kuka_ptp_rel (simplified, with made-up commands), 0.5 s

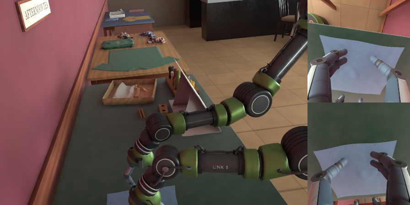R joints -11 37 55 -11 -53 -163, 738 -110 50, -1 0 -100, -100 4 1, 55, tips 0 -37 146, 12 35 147, -12 35 147. L joints -14 38 52 -13 -53 -159, 739 82 50, -1 0 -100, 100 5 -1, 54, tips 0 36 145, 12 -35 147, -12 -35 147. Torso joints 641. Base. Camera 740 699 743, -7 -90 -42, -99 11 -7

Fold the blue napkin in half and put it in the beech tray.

R: PTP_REL {A1 -0.05, A2 0.98, A3 -5.43, A4 -0.73, A5 4.16, A6 1.16}
R: GRIP(55.2)
L: PTP_REL {A1 0.02, A2 1.07, A3 -5.62, A4 -0.93, A5 4.42, A6 1.41}
